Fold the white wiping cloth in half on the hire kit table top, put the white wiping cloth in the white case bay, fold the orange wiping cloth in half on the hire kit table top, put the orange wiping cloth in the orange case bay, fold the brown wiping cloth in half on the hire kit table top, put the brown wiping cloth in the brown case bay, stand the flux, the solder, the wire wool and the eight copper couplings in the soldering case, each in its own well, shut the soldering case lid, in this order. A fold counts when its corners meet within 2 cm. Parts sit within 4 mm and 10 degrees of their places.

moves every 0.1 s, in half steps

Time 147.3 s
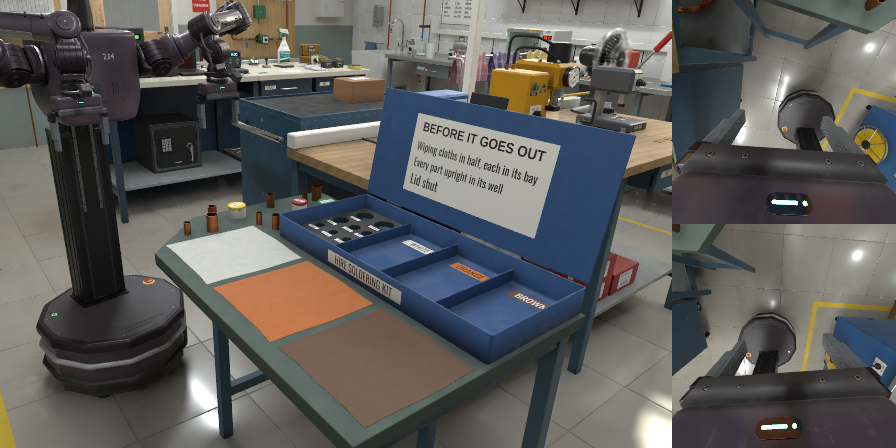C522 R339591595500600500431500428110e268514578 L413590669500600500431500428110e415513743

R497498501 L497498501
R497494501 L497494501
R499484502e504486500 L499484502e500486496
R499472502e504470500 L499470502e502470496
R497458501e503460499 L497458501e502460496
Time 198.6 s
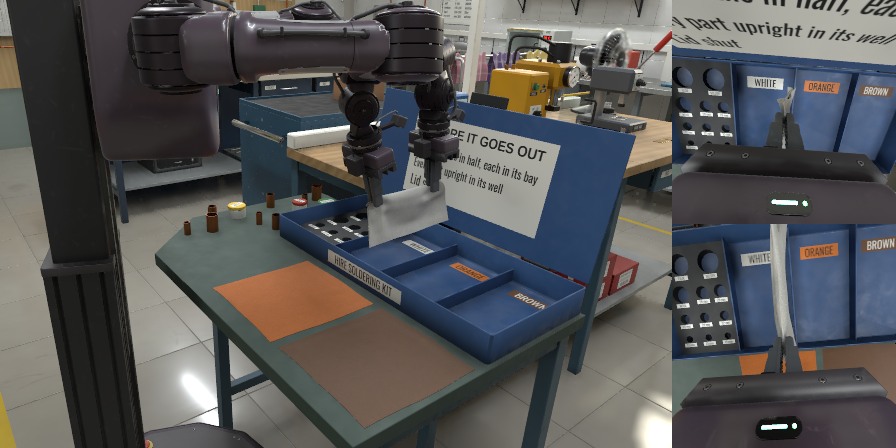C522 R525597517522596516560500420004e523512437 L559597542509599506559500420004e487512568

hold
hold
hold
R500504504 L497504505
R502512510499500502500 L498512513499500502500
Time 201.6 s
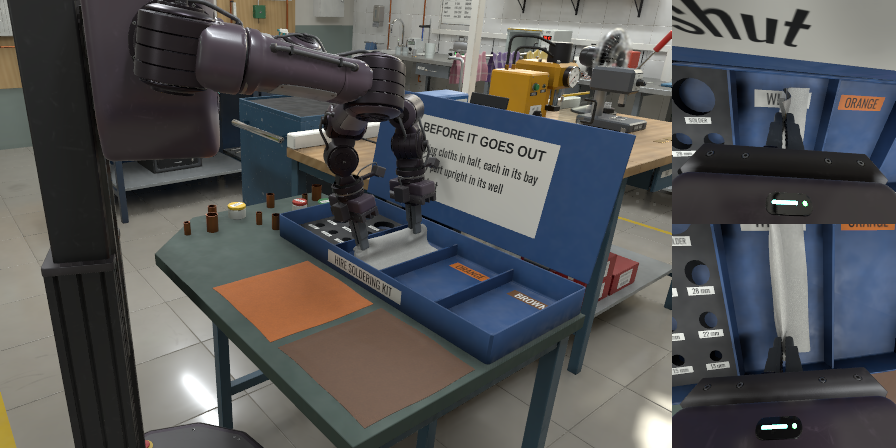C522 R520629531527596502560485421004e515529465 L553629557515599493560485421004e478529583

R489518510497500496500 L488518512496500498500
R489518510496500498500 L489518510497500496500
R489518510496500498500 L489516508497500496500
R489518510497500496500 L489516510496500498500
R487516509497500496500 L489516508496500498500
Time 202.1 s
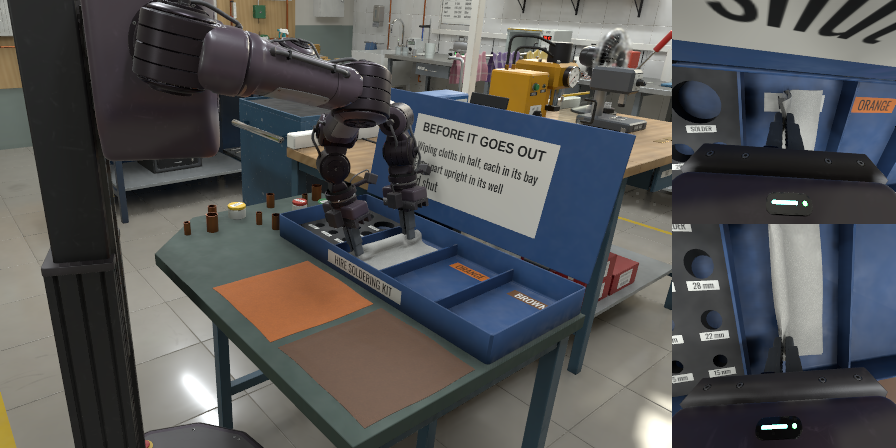C522 R517635535529596499560481422004e510533472 L551634560517598489559481422004e474532586

R492512507 L491514509
R496508505498500499500 L493510506499500497500
R496504500
hold
hold
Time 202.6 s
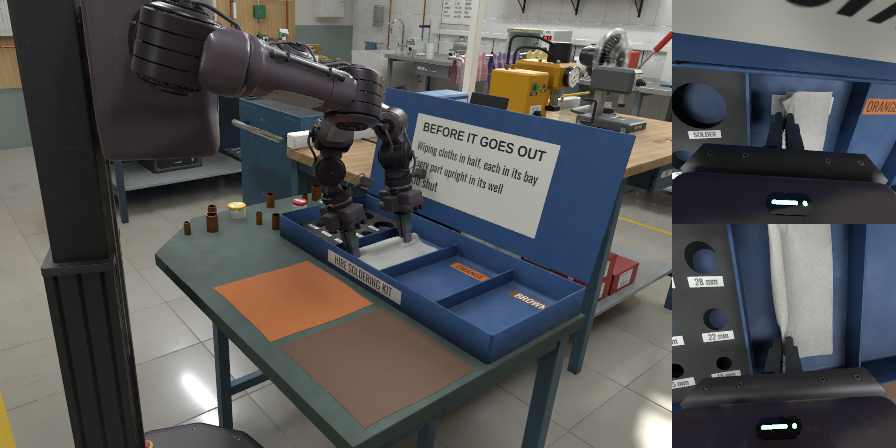C522 R516637536530595497559479422004e508535475 L549637562518598488559479422004e473533588

hold
hold
R498498499501500498503 L498498499500500500503
R498496499501500498508 L498498499498500499508
R498496499500500500500 L498496499
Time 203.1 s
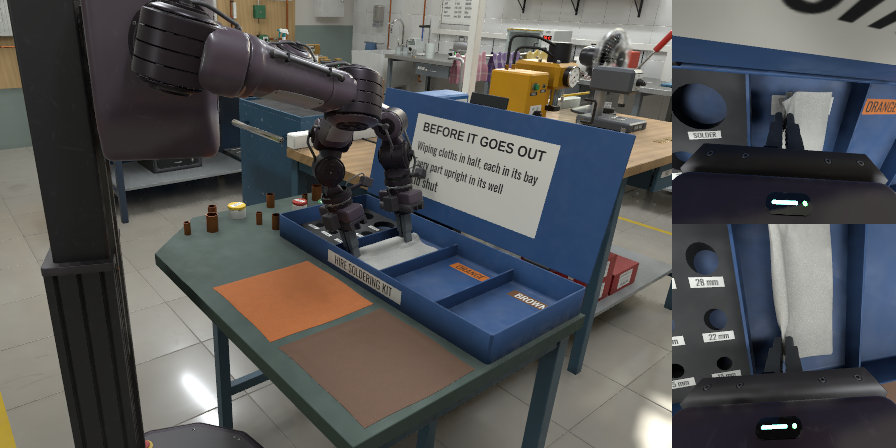C522 R516637537531595498559479422004e508535475 L549637562518597487559479422004e473533588

R498496499500500500517 L498494499500500500517
R498494499 L498494499
R499494497502500501509 L496494498500500500517
R498494499 L496492500502500501500
R498492499504500502506 L496490500504500502506
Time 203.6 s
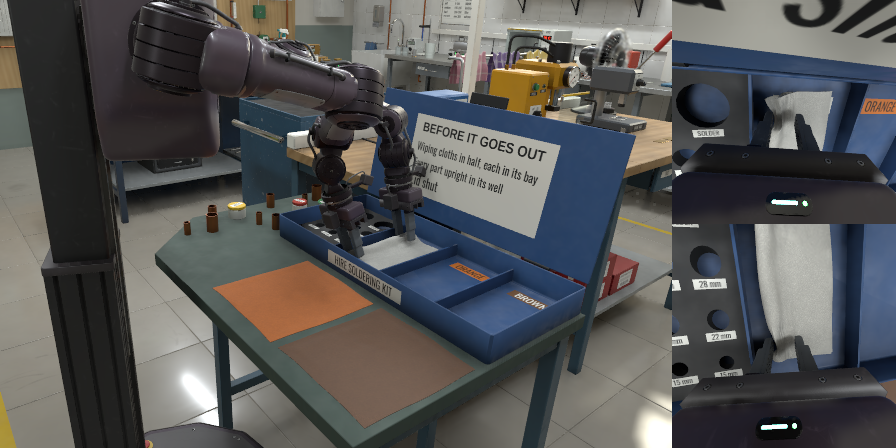C522 R516636537530595499559480422036e508535474 L549636562518598488559480422036e472533589

R498490499505500504500e508490493 L496490498505500504500
R498490499505500504500 L498488499506500505500
R498486499506500505500 L501484498507500503500
R499480497508500506503 L499480497509500504500
R499474497508500506500 L497476496508498506500
